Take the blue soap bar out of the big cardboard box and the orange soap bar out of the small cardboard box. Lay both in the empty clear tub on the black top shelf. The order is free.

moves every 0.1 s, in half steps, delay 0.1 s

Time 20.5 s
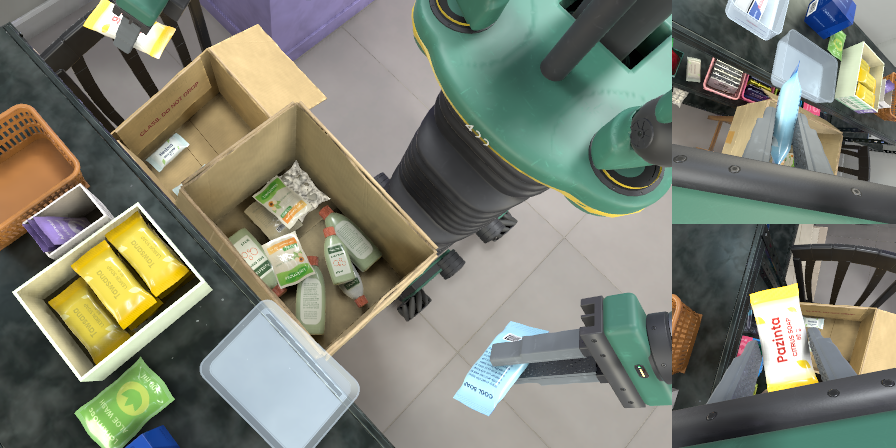C572 R442662372454588513536506593055e543586398 L560640252433574493439450561021e639576327

L503494502
hold
hold
hold
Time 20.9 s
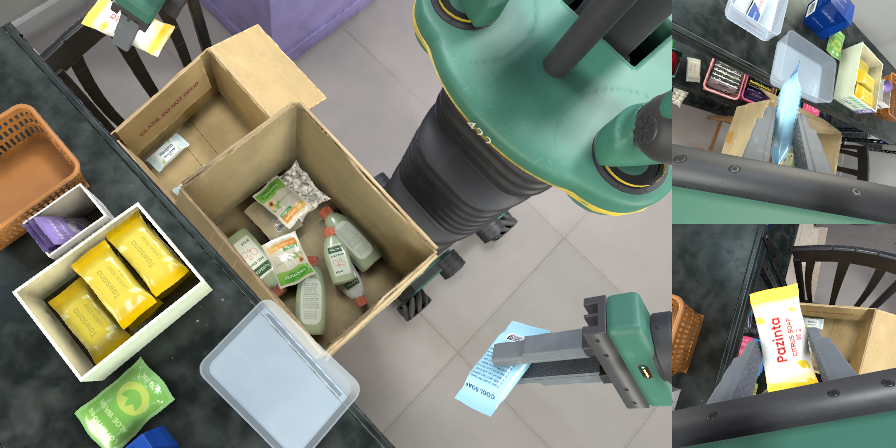C572 R442662372454588513536506593055e543586398 L560639252433574493439450561021e639576327

R515494474500492500500 L502496501
R526494442502484501500
R534492415502478501500
R538492403502472501500
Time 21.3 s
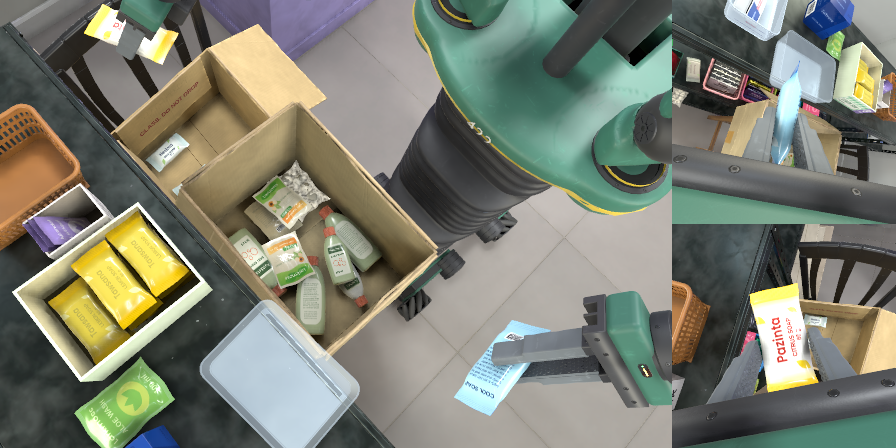C572 R445661364453588510529505596055e544585396 L560639252433574493439450561021e639576327

R545492398500470500500
R547494398500470500500
R549494396502470501500
R550496395500470503500
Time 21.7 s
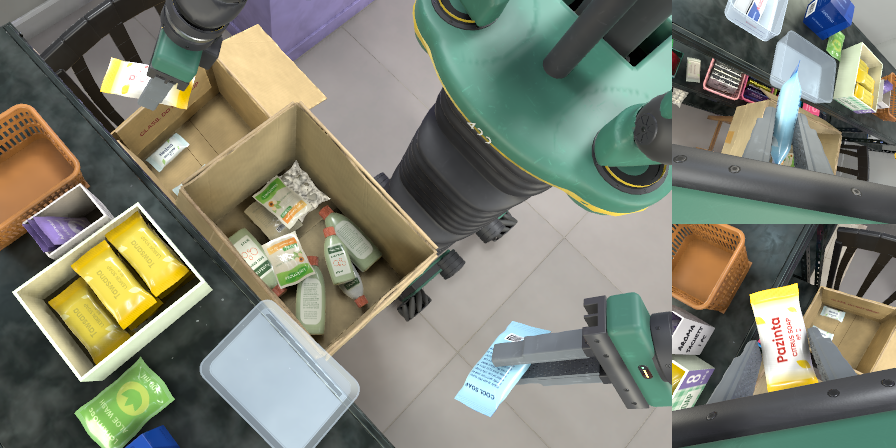C572 R454661343451587500508504600055e546585392 L560639252433574493439450561021e639576327

R548496394499470502500
R544496395500470500500
R541496396502468501500
R540498395500468503500
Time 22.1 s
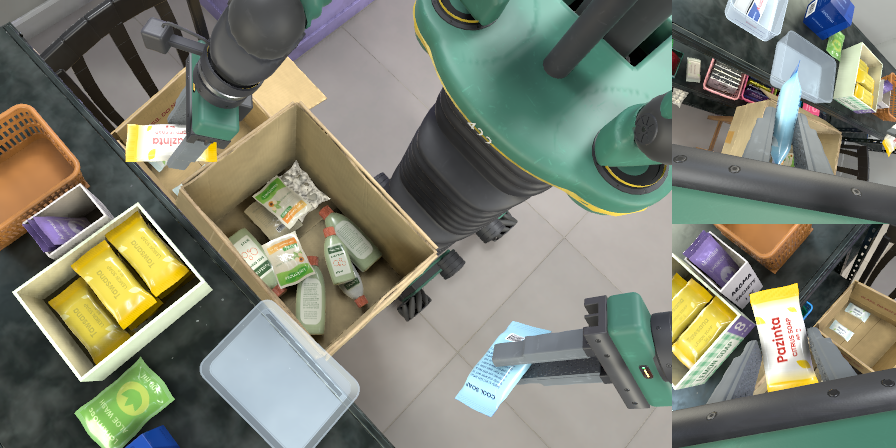C572 R464661320452587491486503599055e546588386 L560639252433574493439450561021e639576327

R543496394499470502500
R547496395499470502500
R549496396499470502500
R551496396499470502500
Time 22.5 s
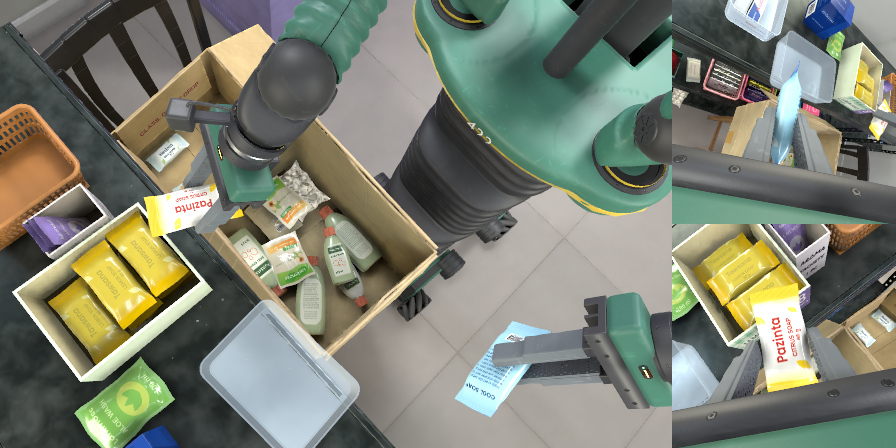C572 R473661298454587481464502593055e544593377 L560639252433574493439450561021e639576327

R553498397502470501500
R553500397502470501500
R551500396499470502500
R550500398499470502500
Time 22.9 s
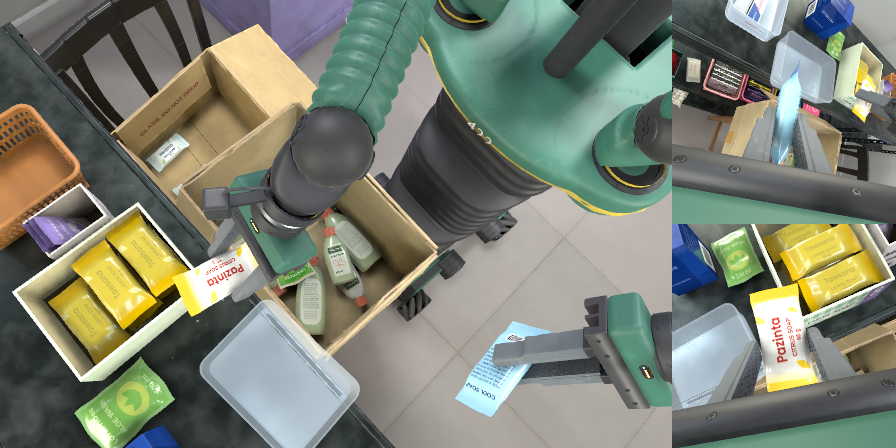C572 R483661278458587474447501585055e543599368 L560639252433574493439450561021e639576327

R542508409499472502500
R532520424499476502500
R518528453499486502500
R508530483499494502500
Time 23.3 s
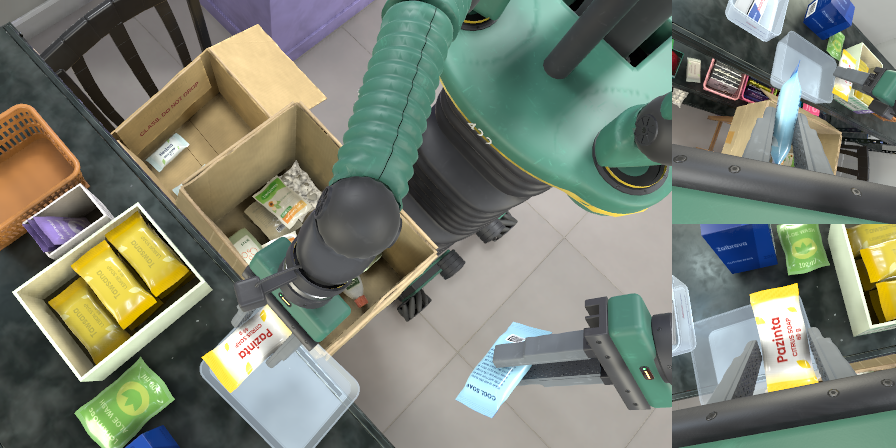C572 R493665257465587466430500572055e544614353 L560640251433574493439450561021e639576327

R502518501
R501504506
R501496506
hold
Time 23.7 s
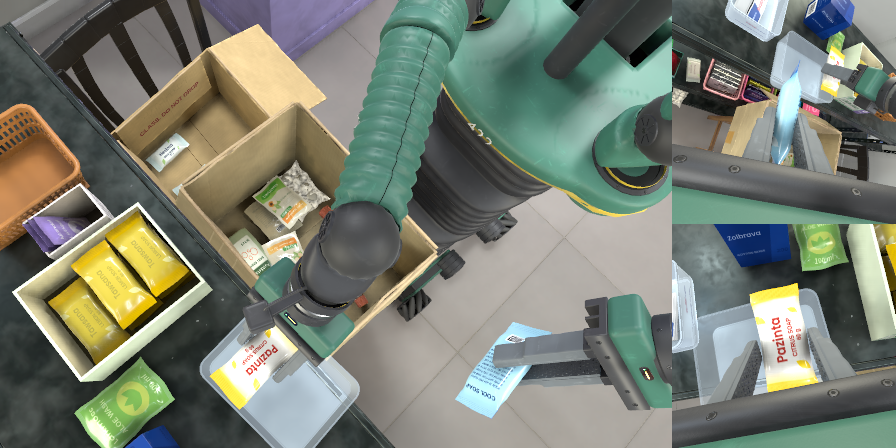C572 R493669255465587465430500571055e543614353 L560639252433574493439450561021e639576327

hold
hold
hold
R500496507
hold
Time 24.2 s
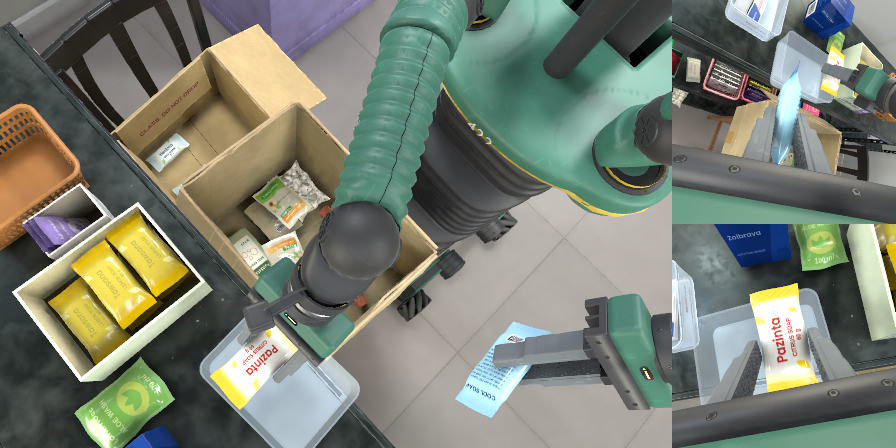C572 R493669255465587465430500571055e543614353 L560639252433574493439450561021e639576327

R501494506
hold
R502496504
hold
R501508506
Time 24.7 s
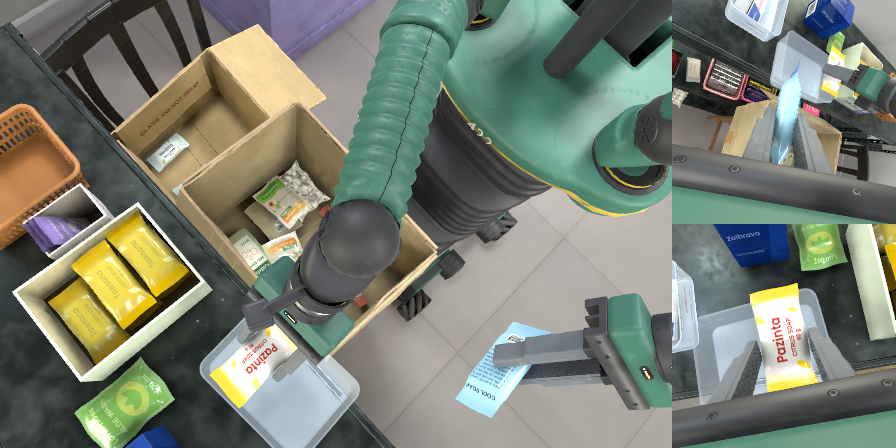C572 R493668256465587465430500571055e543614354 L560639252433574493439450561021e639576327

R499526504500498500500
R500540503500496500500
R500542503497494500500
R500538503
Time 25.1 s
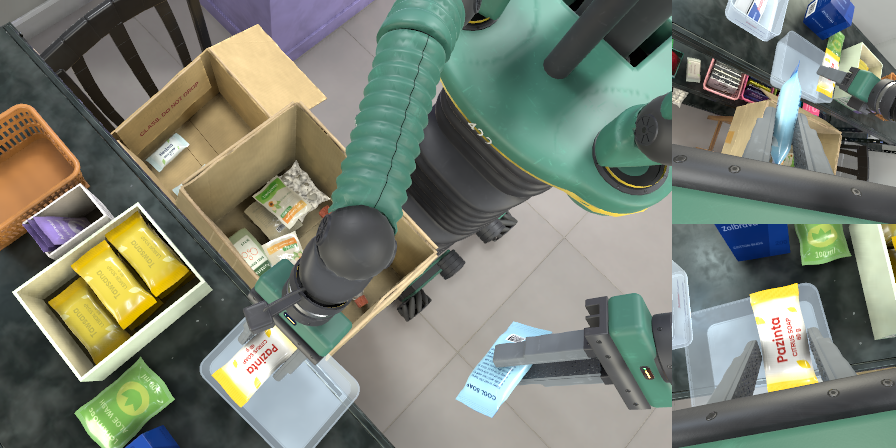C572 R493675255465587465428500570055e542614355 L560639252433574493439450561021e639576327

R501532506
R501530506
R499524502500500500500
R499524502
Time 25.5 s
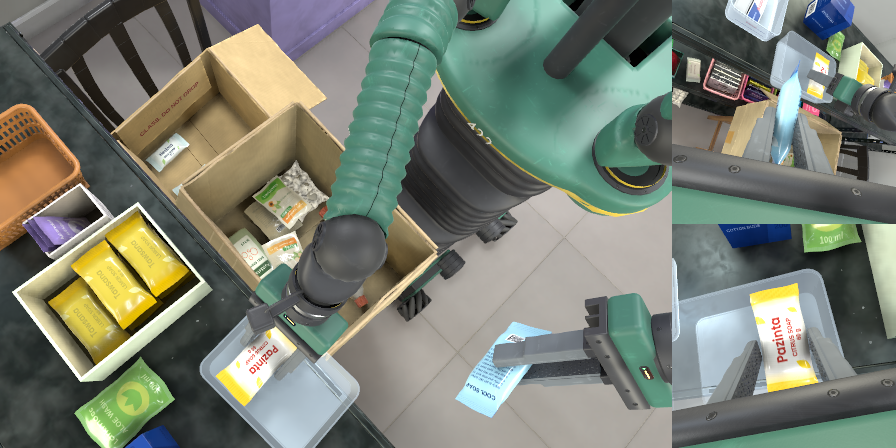C572 R493682256466586463427500569055e541614355 L560639252433574493439450561021e639576327

R502522501
R502518504500500500514
R502508504500500500509
hold
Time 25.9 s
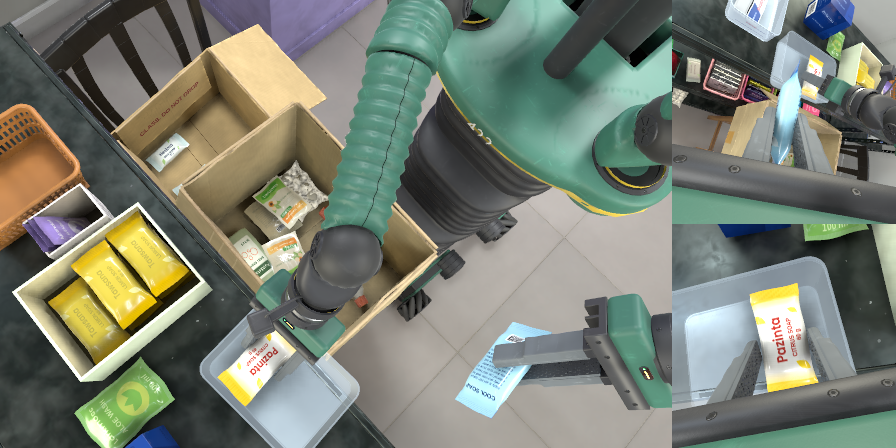C572 R493687255466587464428500569065e541616354 L560639252433574493439450561021e639576327

hold
hold
hold
R502470504
R502444507 L499496504
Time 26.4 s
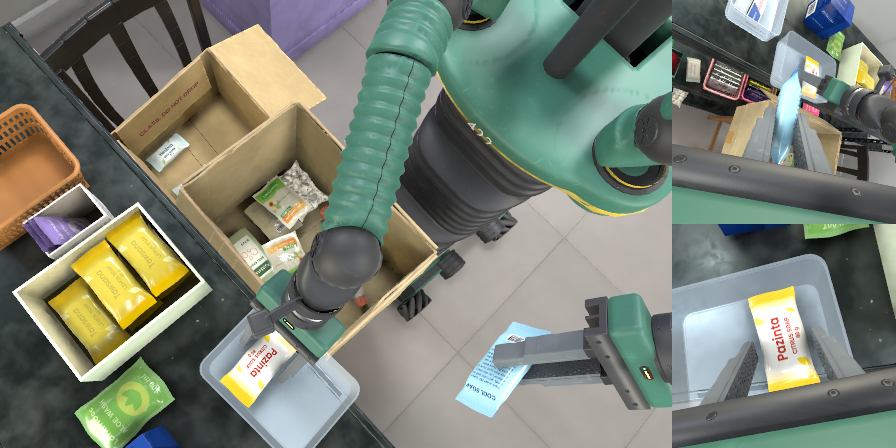C572 R493686255466587464427500569064e541615354 L560640252433574493439450561021e639576327

R500428507
R497428510
R489434527500506500500
R478444549500514500500 L496498502
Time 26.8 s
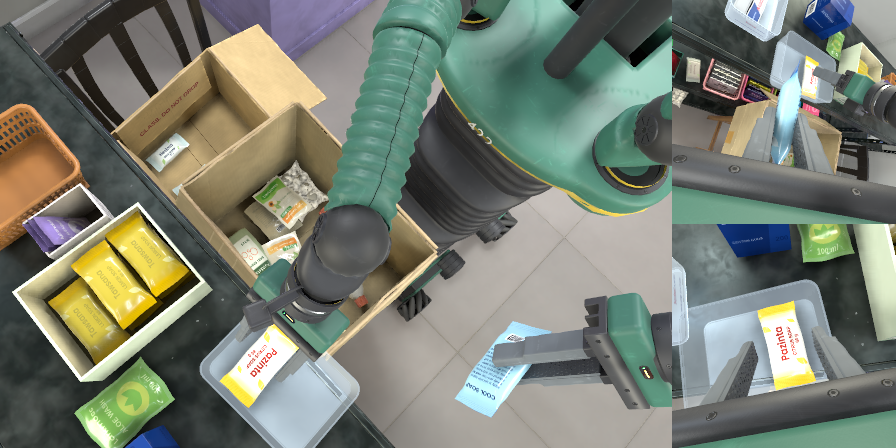C572 R492672257465586464429500570064e542611356 L560639252433574493439450561021e639576327

R468454576500520500500 L474504501
R459460594500522500500 L447514497
R453466602500524500500 L420522492
R448470601501526498500 L404524487499498502500
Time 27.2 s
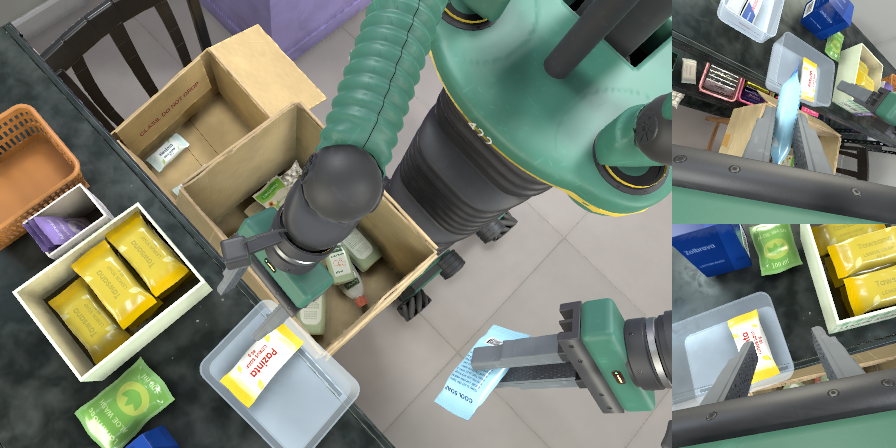C572 R484664275459586469440501580064e542600368 L550643250433574493439450561021e638577320

R451472598501526498500 L398526488499496502500
R455474596501524498500 L399526491
R460474593503524500500 L402524493
R464474583503522500500 L403524492
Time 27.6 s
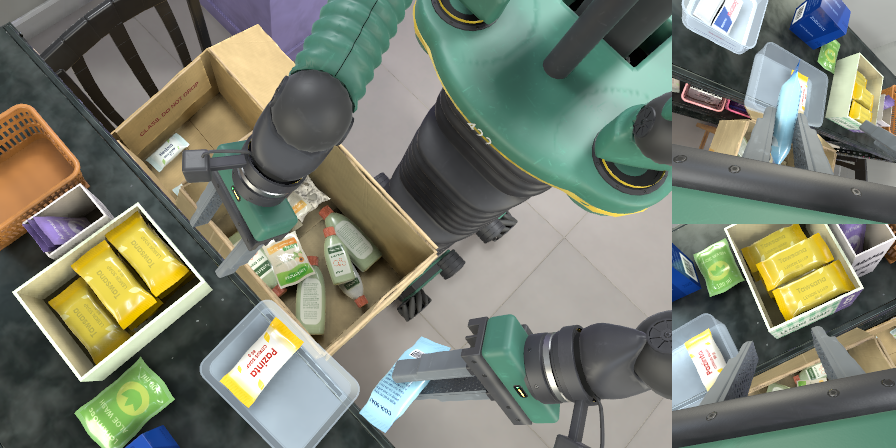C572 R474658294455586477455501589064e544592378 L529649247433574493438450560021e631583306

R471478561500516500500 L402528491499496502500
R479486541500510500500 L402534491
R487492523501506498500 L413542492
R497496510 L432548494
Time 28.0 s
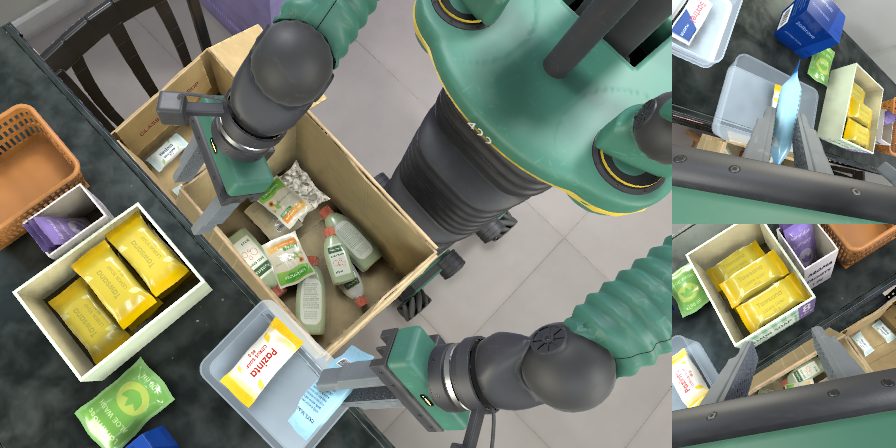C572 R469656303454587481463501593064e544590382 L509657245433574492437450560021e617591296

L461546498
L486536499
L500518500
hold
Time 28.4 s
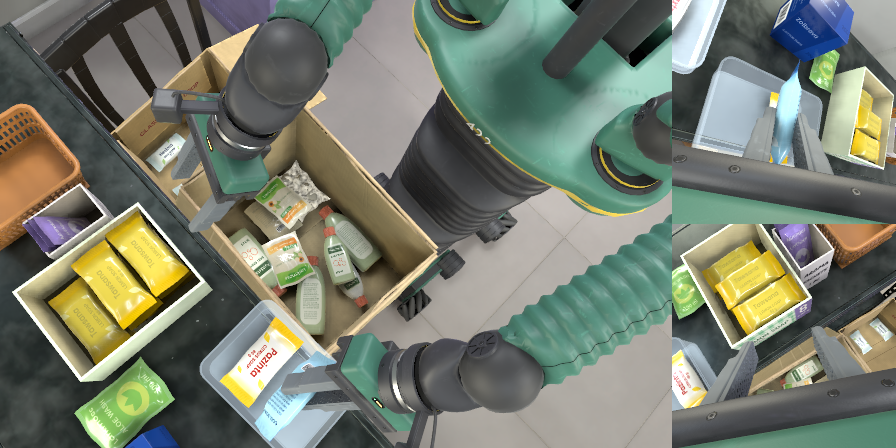C572 R469656303454587481463500593064e544590381 L503665244433574491437450560021e613595293

L503498502
hold
hold
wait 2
R504498501
